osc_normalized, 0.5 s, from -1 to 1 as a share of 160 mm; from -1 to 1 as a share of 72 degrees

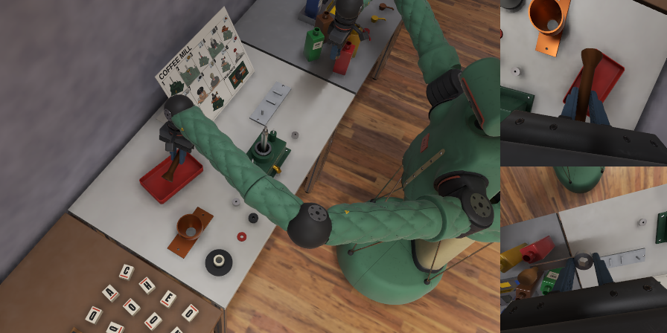R 509 -303 241, 0 0 -100, 38 93 0, 34. L 981 182 155, 7 21 -98, 95 -30 0, 21. Camera 691 897 1384, 4 -51 -86, -99 -15 4

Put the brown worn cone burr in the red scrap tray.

[-0.001, -0.001, 0.000, 0.000, 0.000, 0.000, 0.99, 0.131, -0.072, -0.110, 0.152, -0.067, -0.154, 0.99]
